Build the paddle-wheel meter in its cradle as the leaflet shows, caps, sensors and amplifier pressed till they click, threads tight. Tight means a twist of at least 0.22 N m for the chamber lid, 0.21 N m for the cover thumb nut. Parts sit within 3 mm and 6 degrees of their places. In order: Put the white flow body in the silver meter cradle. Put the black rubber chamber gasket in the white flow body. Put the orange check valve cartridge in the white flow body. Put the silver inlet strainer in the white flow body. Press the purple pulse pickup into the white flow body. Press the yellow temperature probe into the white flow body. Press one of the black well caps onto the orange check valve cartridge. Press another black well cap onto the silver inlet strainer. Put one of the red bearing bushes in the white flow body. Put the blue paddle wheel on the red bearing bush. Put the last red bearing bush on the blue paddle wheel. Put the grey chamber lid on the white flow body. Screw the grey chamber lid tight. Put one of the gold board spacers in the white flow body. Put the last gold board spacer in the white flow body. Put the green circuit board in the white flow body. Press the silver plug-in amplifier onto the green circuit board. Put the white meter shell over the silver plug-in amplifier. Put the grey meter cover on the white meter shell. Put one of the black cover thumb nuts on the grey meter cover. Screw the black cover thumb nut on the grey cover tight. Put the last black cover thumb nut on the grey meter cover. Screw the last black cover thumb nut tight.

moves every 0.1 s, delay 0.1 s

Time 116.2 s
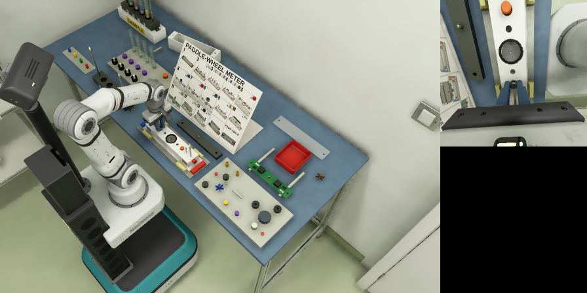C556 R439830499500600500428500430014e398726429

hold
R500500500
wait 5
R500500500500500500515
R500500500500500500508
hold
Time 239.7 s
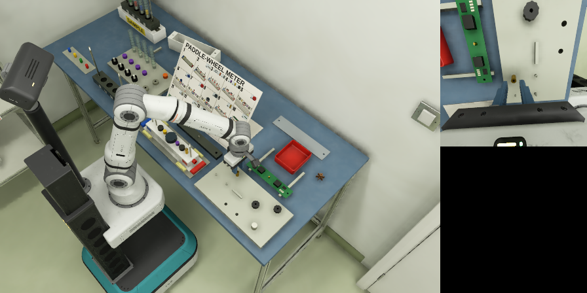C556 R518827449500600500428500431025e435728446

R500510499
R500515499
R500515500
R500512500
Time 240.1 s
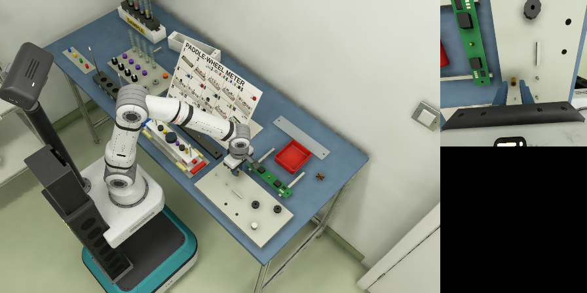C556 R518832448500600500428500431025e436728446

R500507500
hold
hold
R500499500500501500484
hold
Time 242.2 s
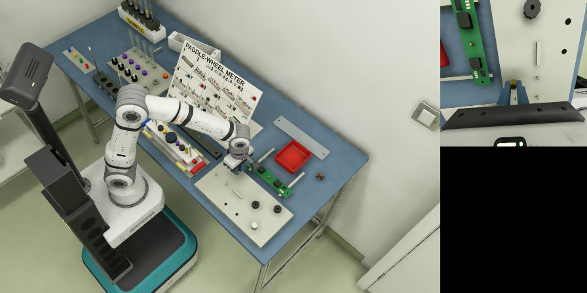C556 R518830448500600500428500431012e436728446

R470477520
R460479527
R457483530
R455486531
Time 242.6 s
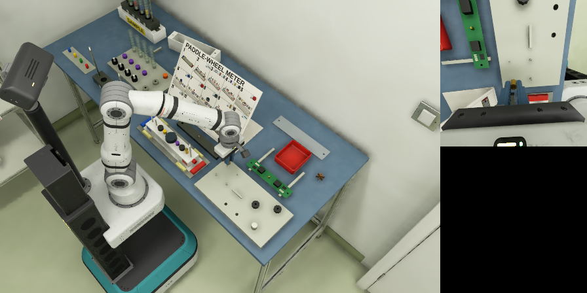C556 R508821455501600500428500431012e423725447

R454488531
R454489531
R453490531
R453491532
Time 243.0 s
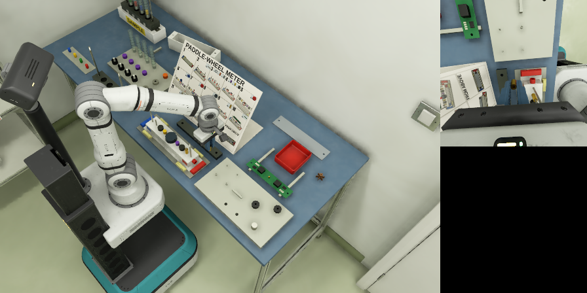C556 R489816468501600500428500431012e405724445

R453492532
R454494532
R453495532
R453496532
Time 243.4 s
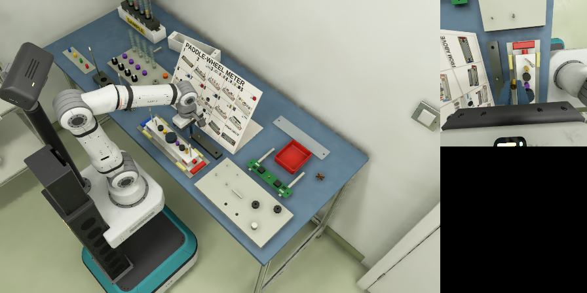C556 R470812481501600499428500431012e393725437

R453496532
R453499532
R453501532
R458505529
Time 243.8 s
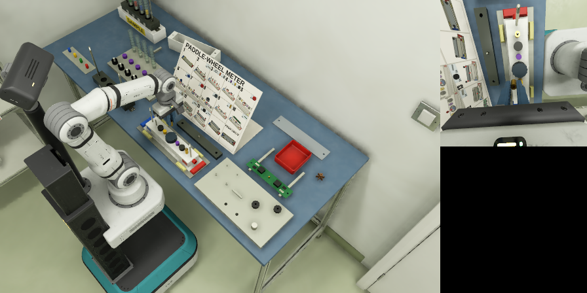C556 R450811493501600499428500431012e391727427

R465507525
R477510517501501501500
R487510509
R495508503
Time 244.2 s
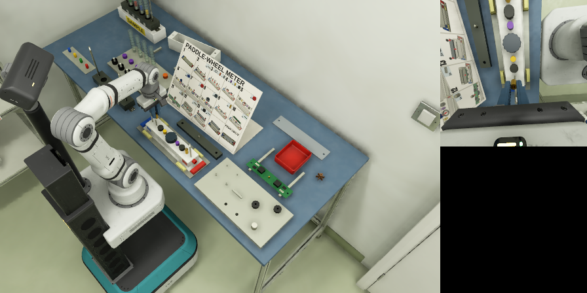C556 R436814503501600499428500431012e397727424

R499504501
R501502501
hold
hold
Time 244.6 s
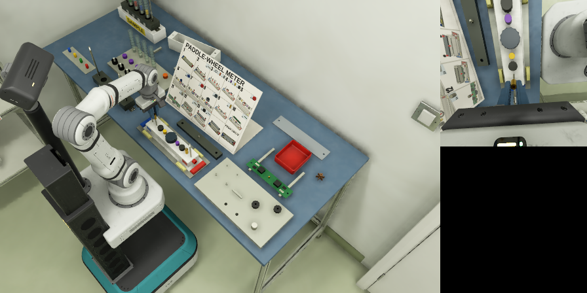C556 R435816504500600500427500431012e397727424

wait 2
R500501500
R500503499
R499505499
R500506499
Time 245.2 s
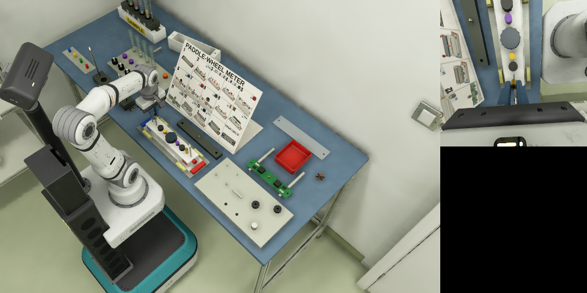C556 R435817504500600500427500431012e397727425

R500506500
R500505500
hold
hold
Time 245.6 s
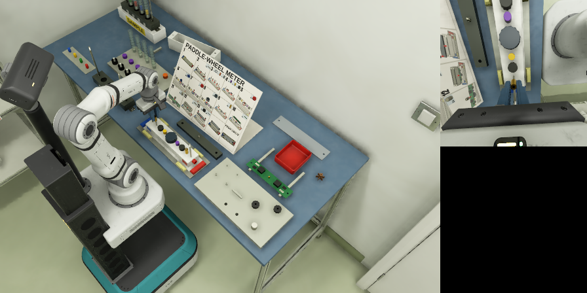C556 R435819504500600500427500431012e398726425

R500500500
hold
R500502500
R500508500
R500514500
R500516500
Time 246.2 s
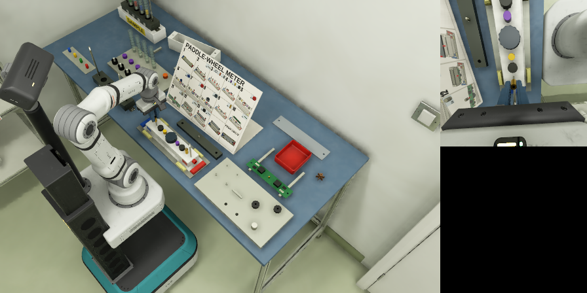C556 R435821504500600500427500431012e398726426

R500515500
R500511500
R501507501
R500503500
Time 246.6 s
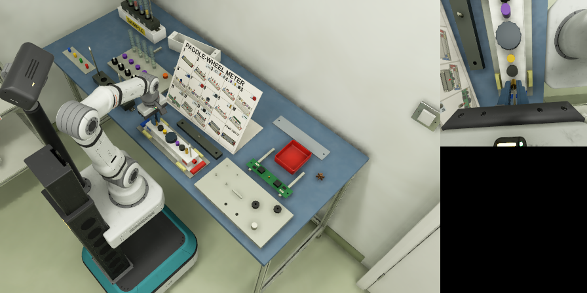C556 R435827504500600500427500431011e399726429

hold
R500501500
hold
R500500500
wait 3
R500500500500500500515
R500500500500500500509
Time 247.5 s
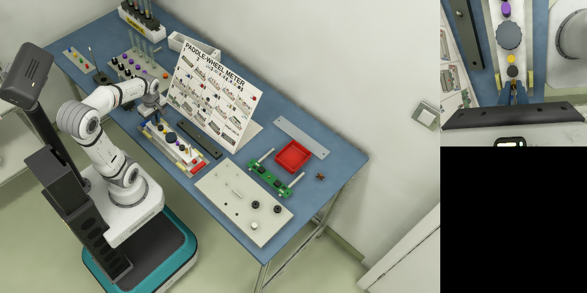C556 R435827504500600500427500431011e399726429

hold
hold
hold
hold
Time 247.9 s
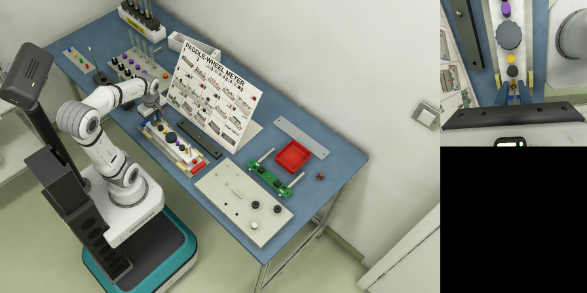C556 R435827504500600500427500431020e399726429

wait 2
R500492500
R503484499
R516480492
R532481483500500500540
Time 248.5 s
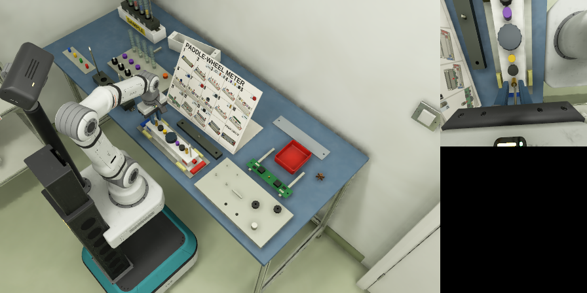C556 R436823503500600500427500431020e399726428

R544486477
R550491475
R552495474
R553497473
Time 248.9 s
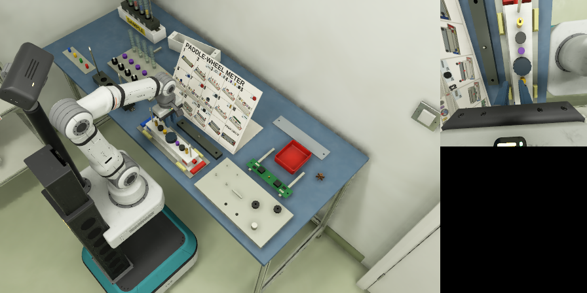C556 R454818494499600501427500432020e394726430

R553499473499499499500
R553500473
R553501473
R553501473
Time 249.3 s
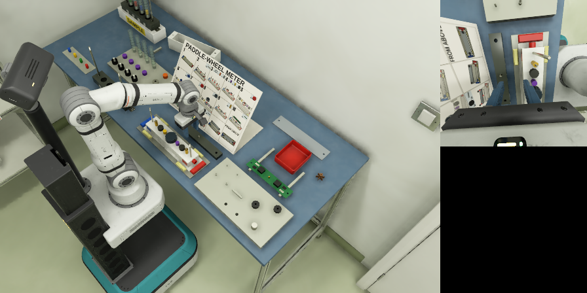C556 R475817484499600501428500431045e399724440

R553502473
R553503473
R553504473
R553505474
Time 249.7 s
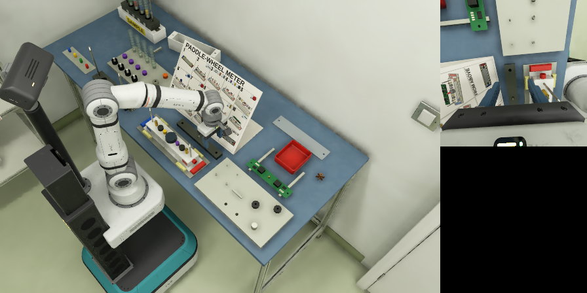C556 R497818473499600501428500431060e413724447

R553505474
R553506473
R553507473
R552508474
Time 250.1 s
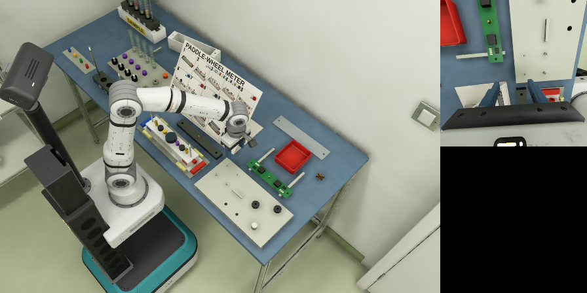C556 R518820462499600501428500431060e431727449

R552509474
R551511475
R547513477
R540514480
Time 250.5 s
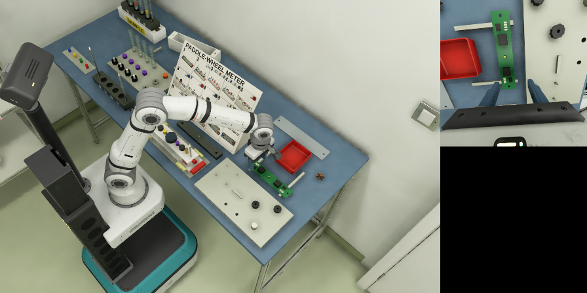C556 R539824452499600501428500431060e450733448

R527512486
R516511492
R507507498
R503505499
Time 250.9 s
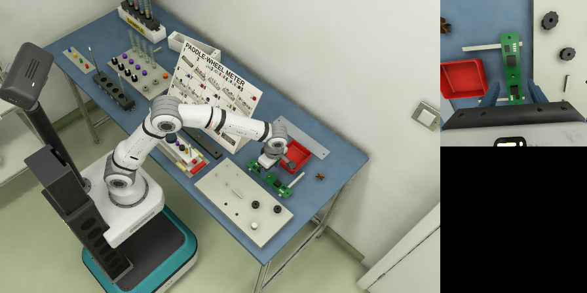C556 R549828447500600500428500431060e461740446

hold
hold
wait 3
R500507500
R500514500
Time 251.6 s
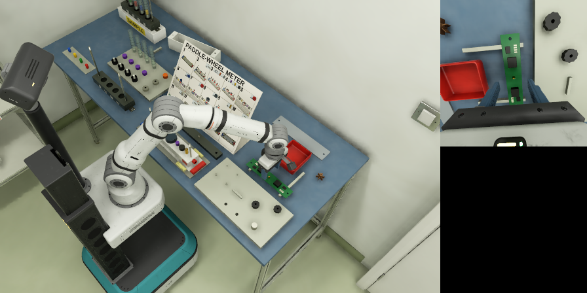C556 R550829447500600500428500431060e462740445

R500523500
R500525500
R500520500
R501510500
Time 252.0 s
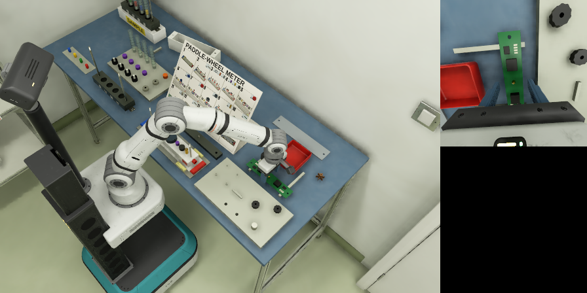C556 R550837447500600500428500431060e464742446

R500504500
hold
hold
R500499500499500500475
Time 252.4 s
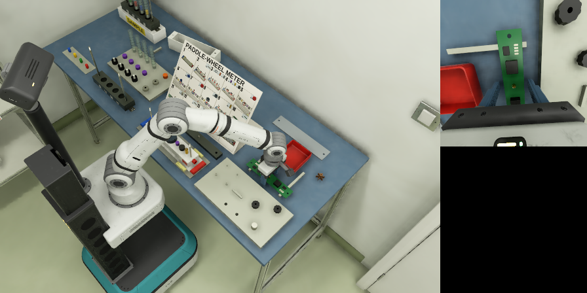C556 R550840447500600500428500431060e465742446

hold
hold
hold
hold
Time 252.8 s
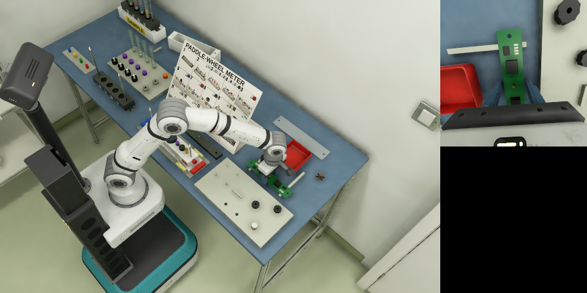C556 R550840447500600499428500431047e465742446

hold
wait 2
R499494500500500500490
R497486501
R486476506
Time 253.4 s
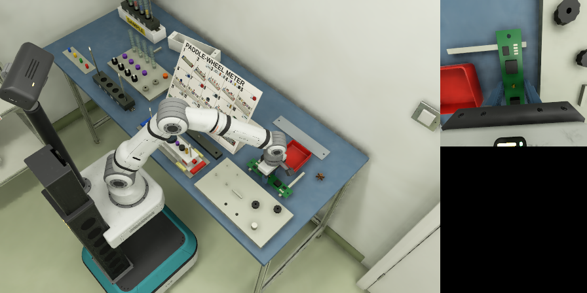C556 R550840447500600499428500431043e465742446

R474470511
R463468515
R457470517
R454474519
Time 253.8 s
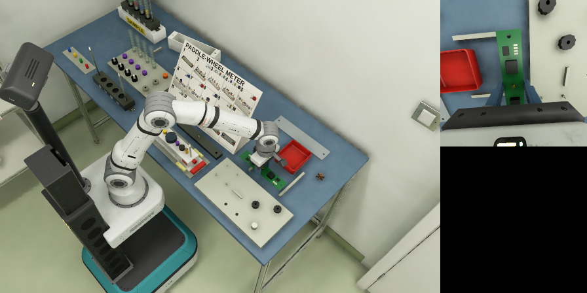C556 R540829451501600499428500431043e454735447

R452476520
R452479520
R451480520
R450481520
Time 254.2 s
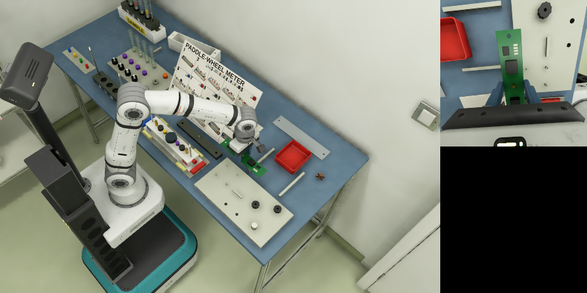C556 R521819459501600499428500431043e434728448

R450481521501500501500
R450483521
R450484521
R449486521
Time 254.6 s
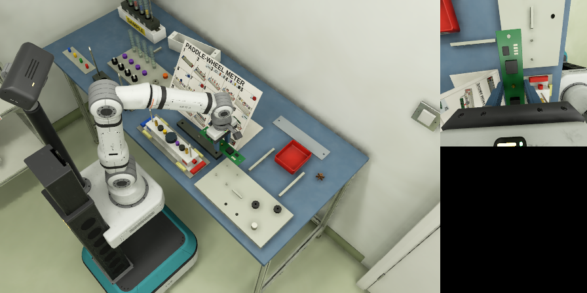C556 R500811467501600500428500431043e414724447

R449487521
R449488521
R449490522
R448493522
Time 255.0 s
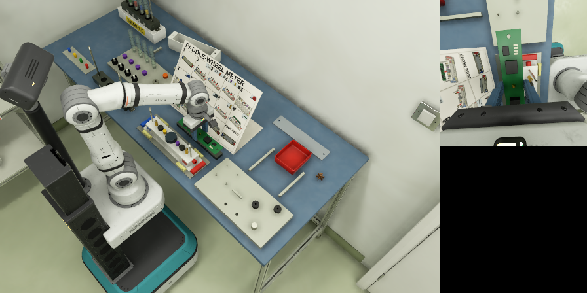C556 R479806475501600499428500431043e396725441

R448497522
R450506521
R456517519
R473528512
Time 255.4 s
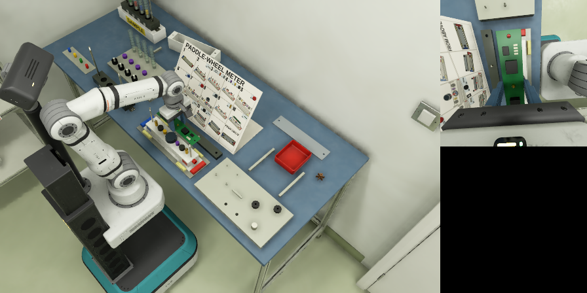C556 R458805484501600499428500431043e386728429

R489534505
R499529502
R500519501
R500510500
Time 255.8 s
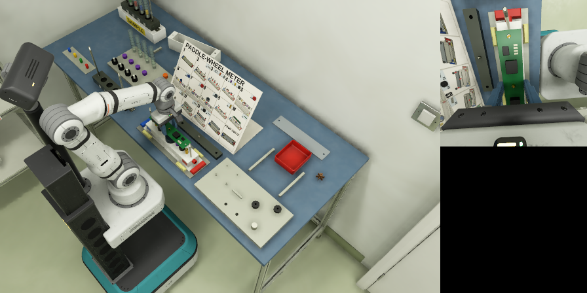C556 R451817487500600499428499431043e387728427

R500505500
hold
hold
R500500500
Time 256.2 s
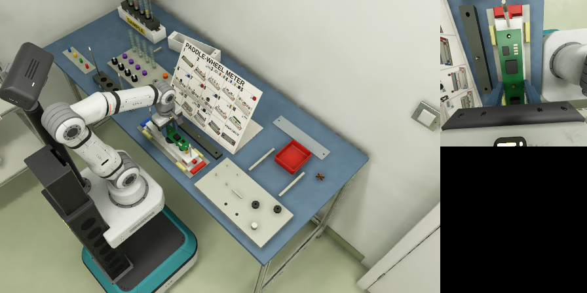C556 R451820487500600500428500431043e388727428

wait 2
R500501500
R500503500
R500505499
R500506499
R500506500
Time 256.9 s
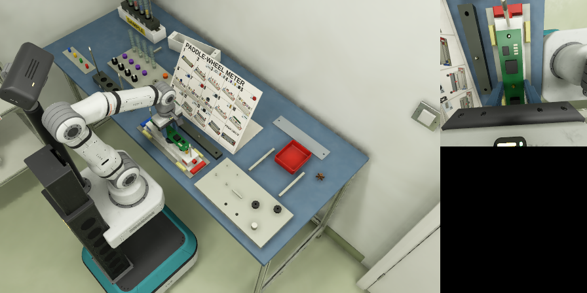C556 R451821486500600500428499431043e389727428

R500505501
R500505500
R500506499
R500505500
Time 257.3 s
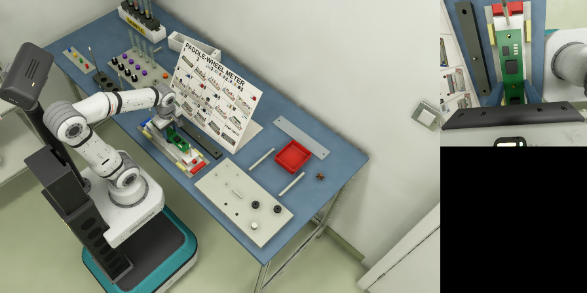C556 R451824486500600500428500431043e389727429

hold
hold
R500500500
hold
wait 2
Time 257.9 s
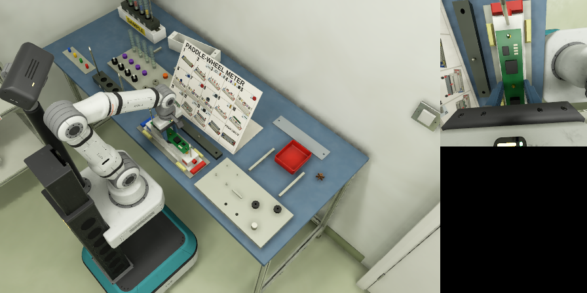C556 R451825486500600500428500431043e390727429

R500500500500500500514
R500500500500500500508
hold
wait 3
R500493500
